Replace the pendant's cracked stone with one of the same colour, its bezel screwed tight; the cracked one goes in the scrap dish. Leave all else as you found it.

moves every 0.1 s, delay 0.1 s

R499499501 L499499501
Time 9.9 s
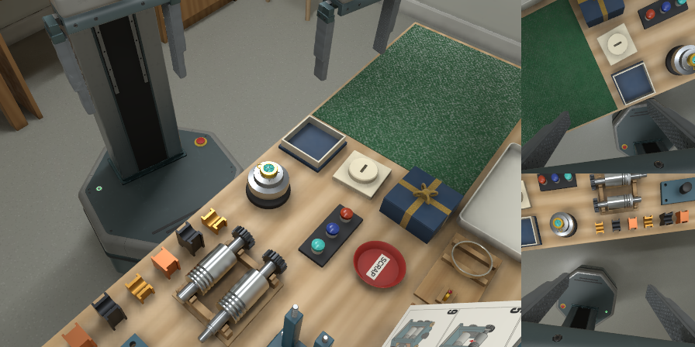C552 R457612377500600500416500446128e378562350 L543634420500600500416500446128e579587494

B502495494
B505483480
B509472467
B510469464
R494501496 B507477474
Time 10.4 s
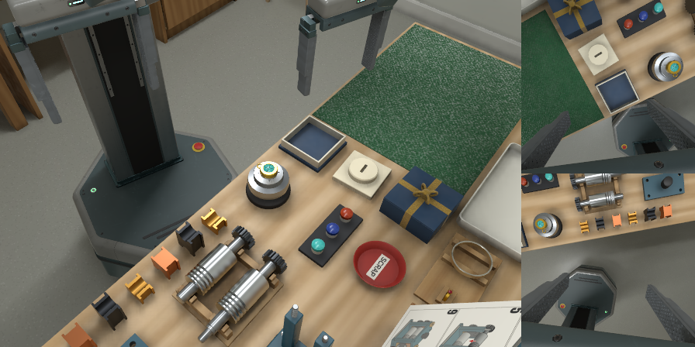C552 R443612368499600499413499451128e366562347 L532634406499600500412499452128e575587480

hold
hold
hold
hold
hold
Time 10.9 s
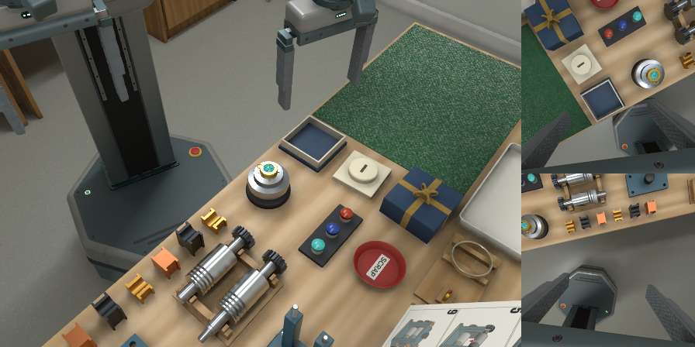C552 R438612366499600499411499454128e356561345 L528634400500600500411500454128e570587469

hold
hold
hold
hold
hold
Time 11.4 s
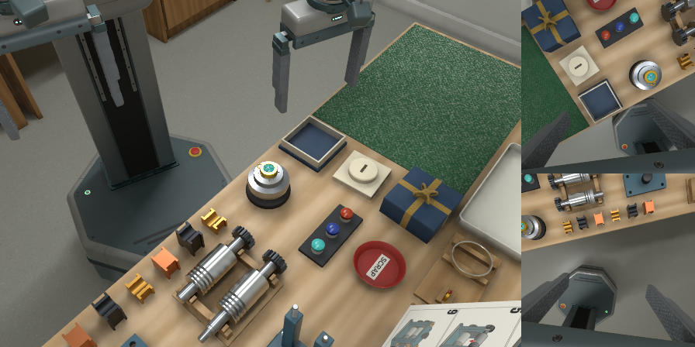C552 R436612364500600500411500454128e355562345 L526634398500600500411500455128e570587468

hold
hold
L494501495500503500490e498495494
L488504490500507500470e495491487
L479508481500513500500e491493476
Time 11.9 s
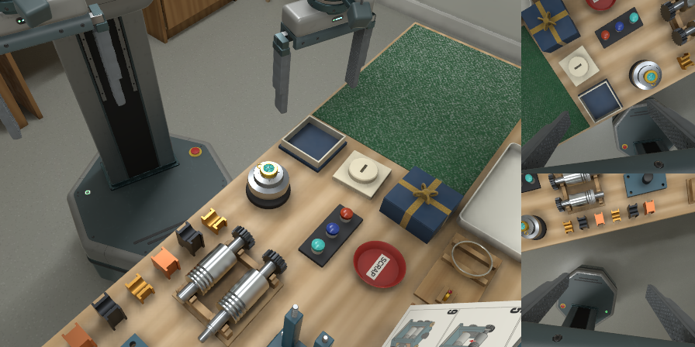C552 R436612364500600500411500454128e355562345 L525634398500600500410500456114e570586468

L472511475500517500477
L468513470500521500500
L467515470499522500478
L469518472499522500500
L473521476499521500500
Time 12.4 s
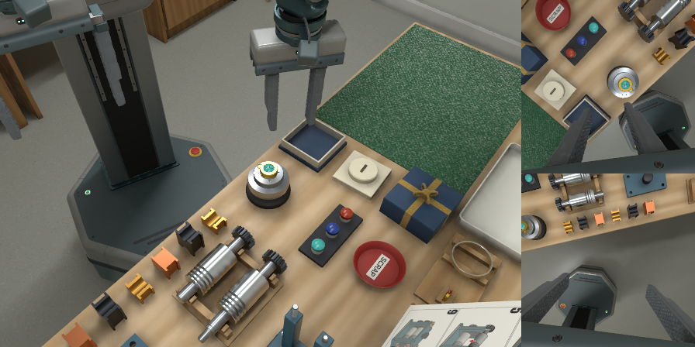C552 R436612364500600500411500454128e355562345 L513640386500600501401500483054e564586455

L479526480499517500500
L483531485500512500500
L490530491499507500500
L495524496499504500500
L498514500
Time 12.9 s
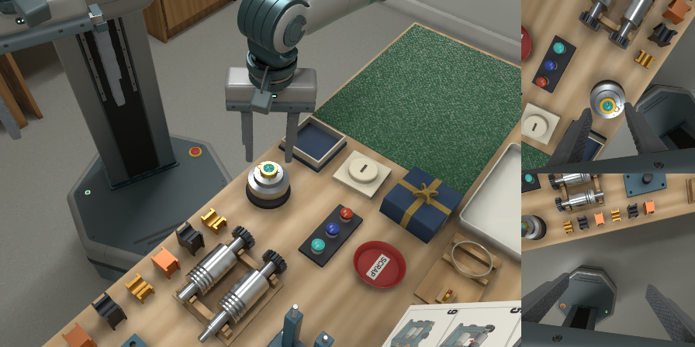C552 R436612364500600500411500454128e355562345 L505651378500600501400500504054e558593444

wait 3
L500499501
hold
hold
L500498502
hold
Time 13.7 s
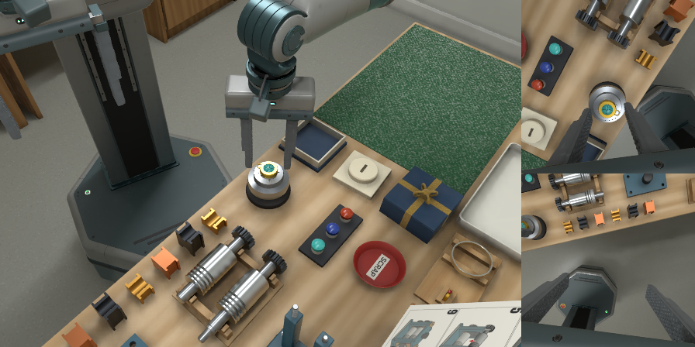C552 R436612364500600500411500454128e355562345 L505655378500600500400500505054e558595444

hold
L499499501
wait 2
L500504501500500500492
L501509502
L501513502
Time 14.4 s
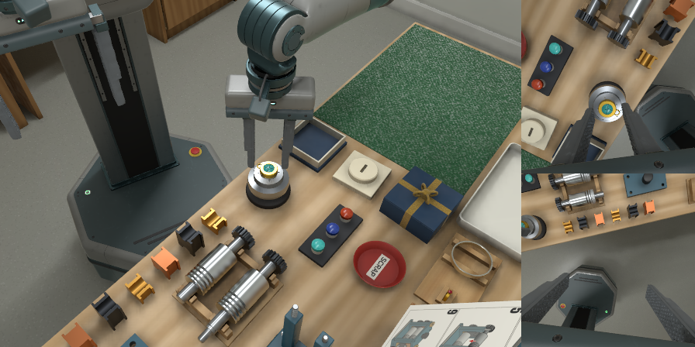C552 R436612364500600500411500454128e355562345 L505656378500600500400500505046e558595445

L500513502
L499509501
hold
hold
L500499501500500500460
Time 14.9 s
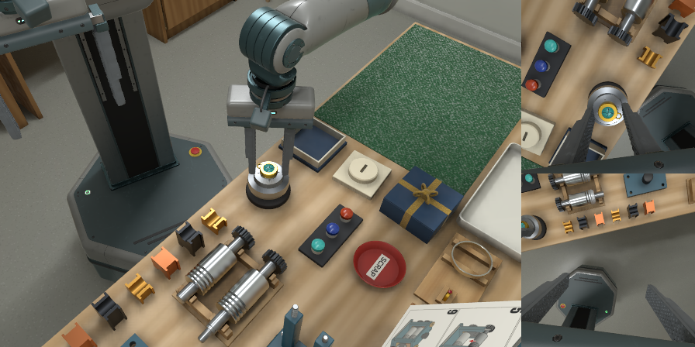C552 R436612364500600500411500454128e355562345 L505660379500600500400500505046e558598445

L500499501500500500460
L500499501500500500460
L499499501500500500490
L499499501500500500490
L499499501500500500490
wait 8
L499499501500477500500
L499499501500454500500e499498498
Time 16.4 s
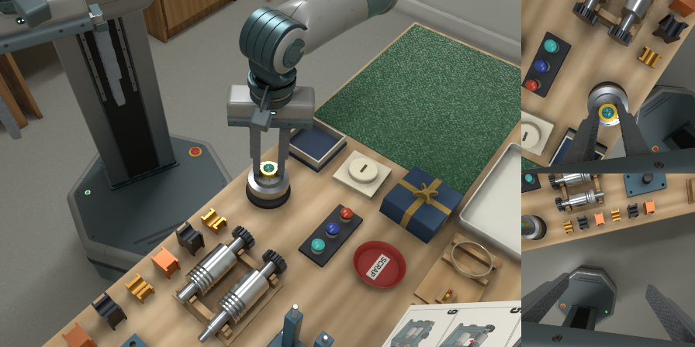C552 R436612364500600500411500454128e355562345 L505660379500600500400500505031e558598445

L499499501500436500500e499500499
L499499501500432500500
L499499501500432500500
L499499501501432500500
L500499501501432500500
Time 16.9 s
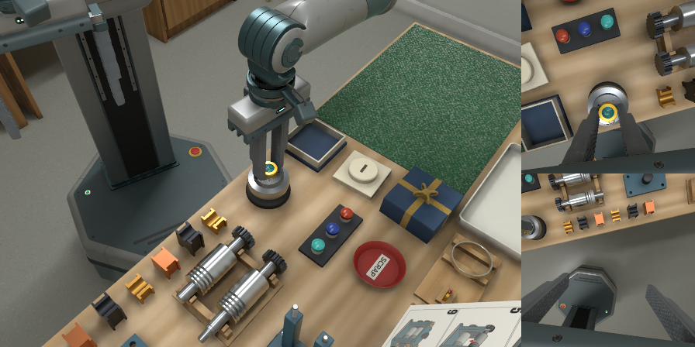C552 R436612364500600500411500454128e355561345 L505660379500600500431500428031e558598445

L500499501500432500500
L500499502500432500500
L500499502501432500500e499502498
L500499502501432500500
L500498503501432500500
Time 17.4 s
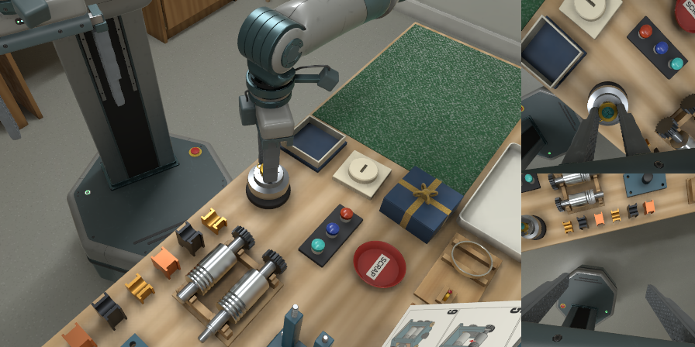C552 R436612364500600500411500454128e355561345 L505660379499600500527500404031e558600445

L500499503501432500500
L499499504501432500500
L499499504501432500500
L499499504501433500500
L499499504501433500500
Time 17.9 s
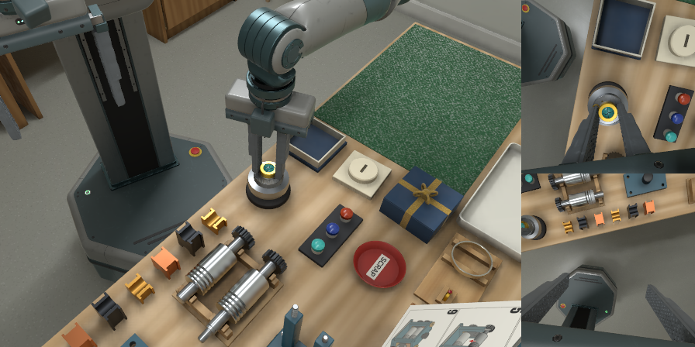C552 R436612364500600500411500454128e355562345 L504660379500600499597500475031e558601445

L498499504501432500500
L498499504501432500500e499503499
L498499504501432501500
L498498504501432501500
L498498504501432501500
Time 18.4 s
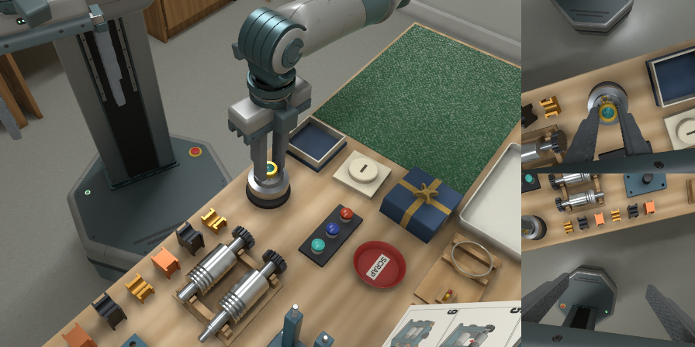C552 R436612364500600500411500454128e355562345 L505660378500600499570500571031e557603445

L497498504501433500500
L497498503500436500500
L497498503500456500500
L497498503500477501500
hold
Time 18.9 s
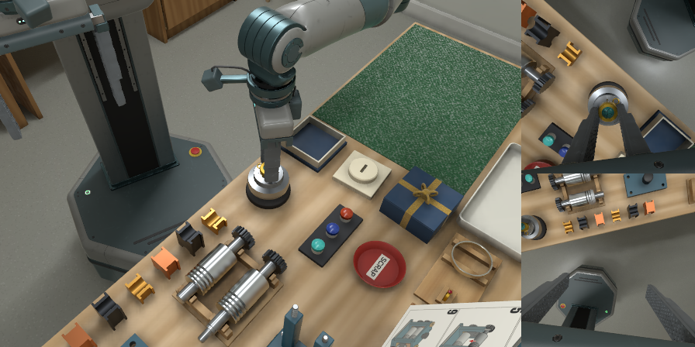C552 R436612364500600500411500454128e355562345 L505660378501600499482501598031e557605445

hold
hold
L497498503501501501515
L497498503501501501509
hold
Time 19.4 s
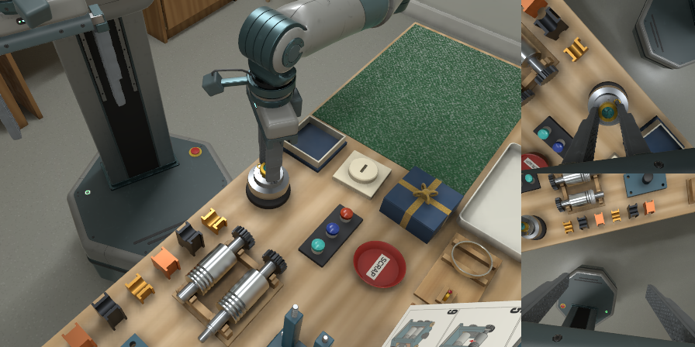C552 R436612364500600500411500454128e355562345 L505660378501600500475501597032e557605445

hold
hold
hold
hold
hold
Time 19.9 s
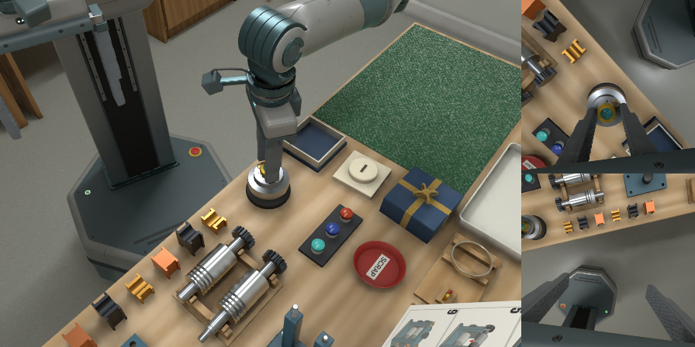C552 R436612364500600500411500454128e355562345 L504660379500600500476500597040e557605445

L499499501499523500500
L500499500499546500500
L500499500500562500500
L500499500500566500500
L499499501500566500500e500493498
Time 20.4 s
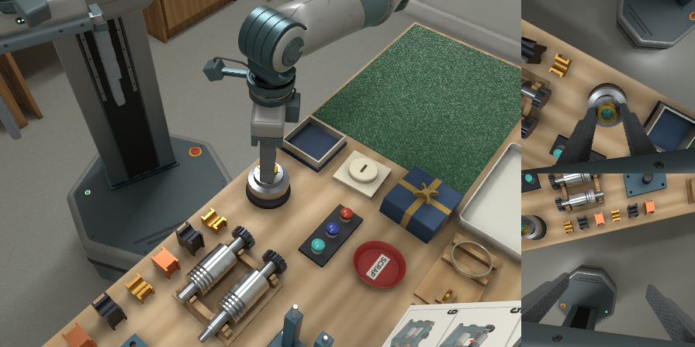C552 R436612364500600500411500454128e355562345 L504660379500600500519500598040e557605445

L499499501499567500500e501493500
L500499501499567500500
L499499501499567500500
L499499501500566500500
L499499501500566500500
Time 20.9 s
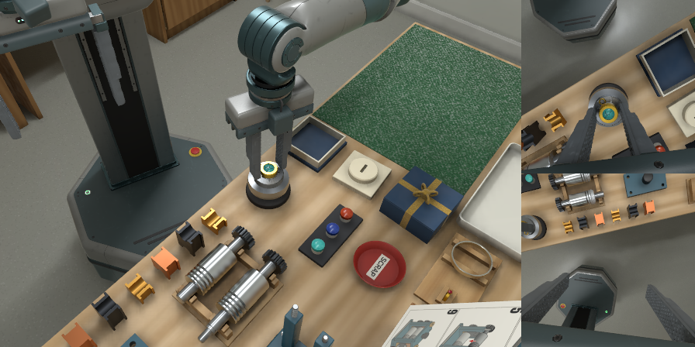C552 R436612364500600500411500454128e355562345 L504660379500600500594500535040e557602445

L500499500500567500500
L500499500500567500500
L500499501500567500500
L499499501500566500500
L499499501500566500500
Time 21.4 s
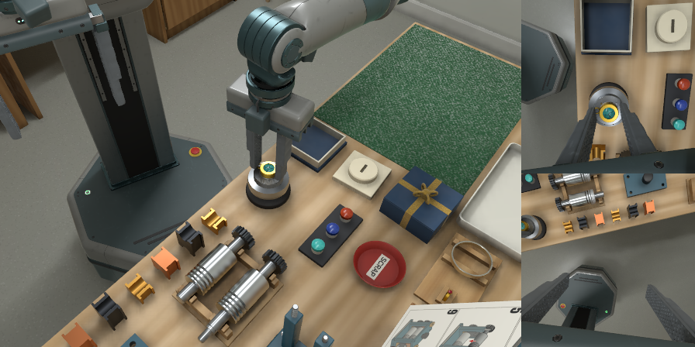C552 R436612364500600500411500454128e355562345 L505660379500600500578500438040e557601445

L499499501500567500500
L500499501500567500500e500495499
L500500501500567500500e500495499
L500499500500566501500e500495499
L500499500500567500500
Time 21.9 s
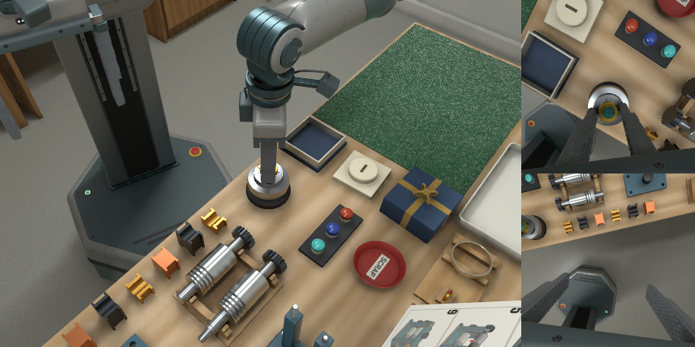C552 R436612364500600500411500454128e355562345 L505660379500600500488500401040e558599445

L500498500500567500500
L499499501500567500500
L499499501500566500500
L499499501500563500500
L500499501500544500500
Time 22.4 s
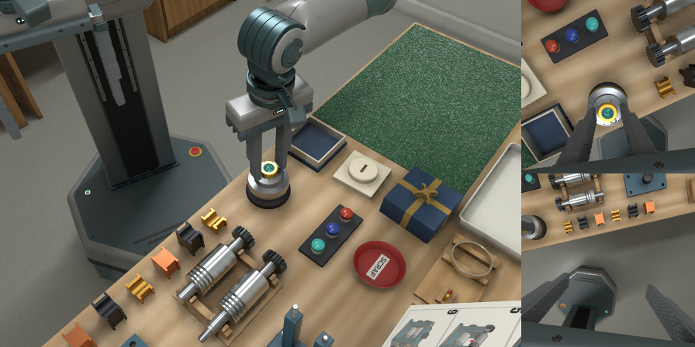C552 R436612364500600500411500454128e355562345 L505660378500600500409500459040e558598445

L500499501500522500500
hold
L499499501500501500460
hold
hold
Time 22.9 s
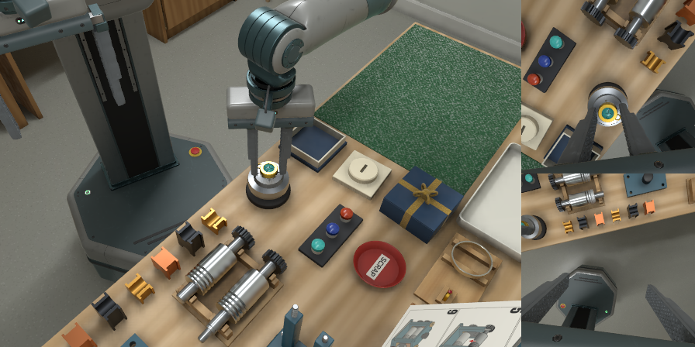C552 R436612364500600500411500454128e355562345 L505660378500600500400500497031e558597445

hold
L499499501500496500500
L499499501500477500500
L499499501500456500500
L499499501500440500500
L499499501500435500500e499501499
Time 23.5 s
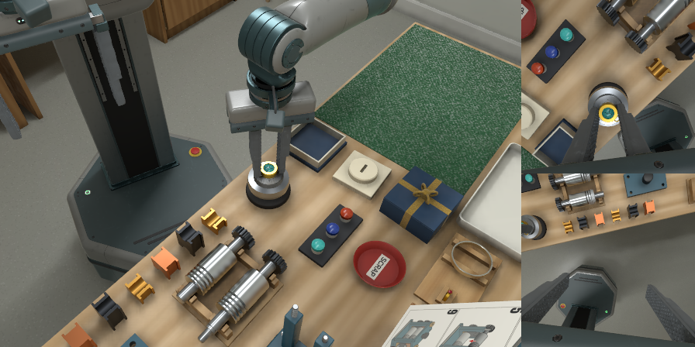C552 R436612364500600500411500454128e355562345 L505660378500600500404500473031e558598445

L499499501500433500500
L499499501500433500500
L499499501500433500500
L499499501500434500500
L499499501500434500500
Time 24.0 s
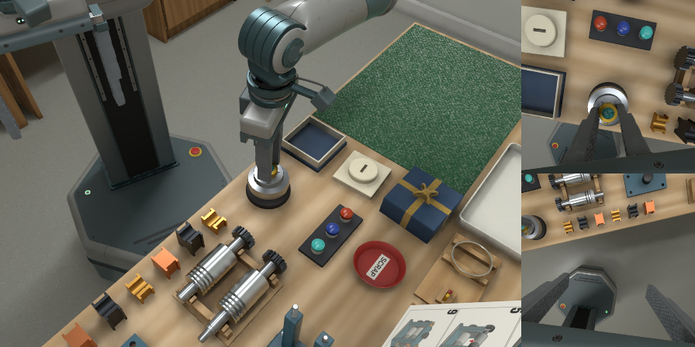C552 R436612364500600500411500454128e355562345 L505660379500600500472500404031e558599445

L499499501500433500500
L499499501500433500500
L499499501500433500500e499502499
L499499501500433500500e499502499
L499499501500433500500e499502499
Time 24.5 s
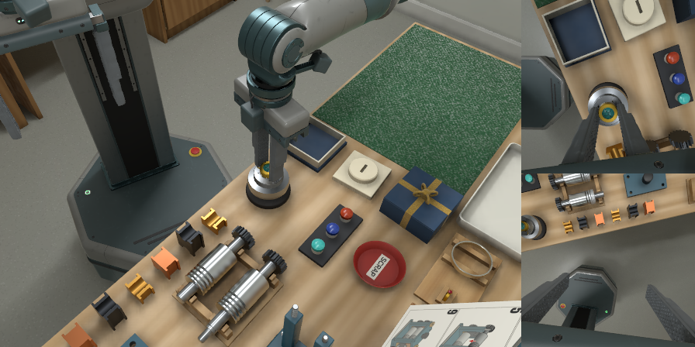C552 R436612364500600500411500454128e355562345 L505660379500600500567500426031e558600445

L499499501500433500500e499504499
L499499501500434500500e499504499
L499499501500434500500
L499499501500433500500
L499499501500433500500
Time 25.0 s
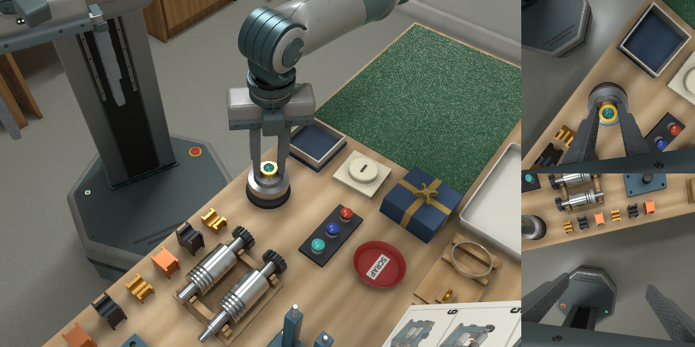C552 R436612364500600500411500454128e355562345 L504660379500600500598500519031e557601445

L499499501500433500500
L499499501500433500500
L499499501500433500500
L499499501500433500500e499503499
L499499501500437500500
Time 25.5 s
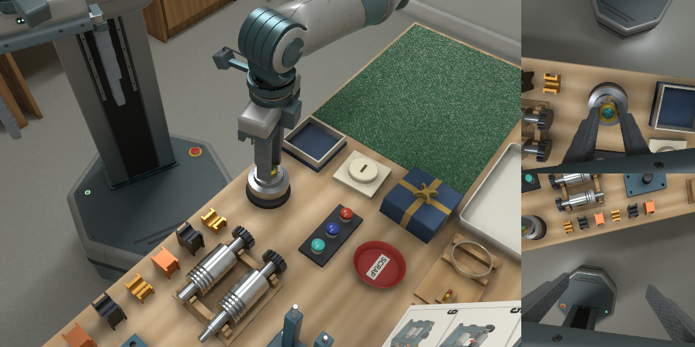C552 R436612364500600500411500454128e355562345 L504660378500600500544500590031e557604445

L499498501500456500500
hold
hold
hold
hold
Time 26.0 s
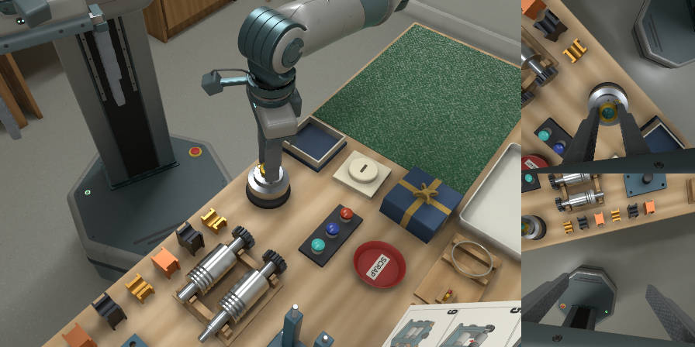C552 R436612364500600500411500454128e355562345 L505660378500600500476500597031e557604445

hold
hold
hold
hold
L499498501500500500514
L499498501500500500509
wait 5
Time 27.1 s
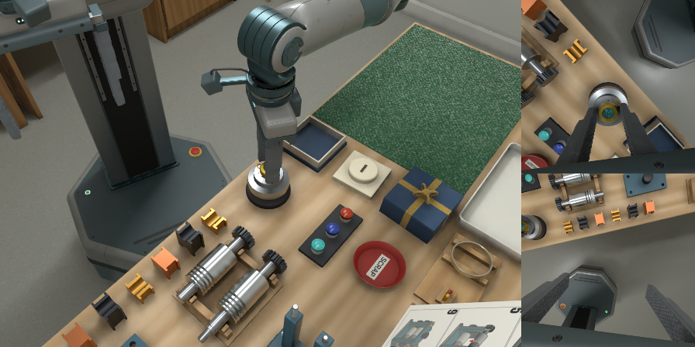C552 R436612364500600500411500454128e355562345 L505659378500600500477500597040e557604444

hold
hold
L500500501
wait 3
L500499501500522500500
L500499501500545500500
L500499501500562500500
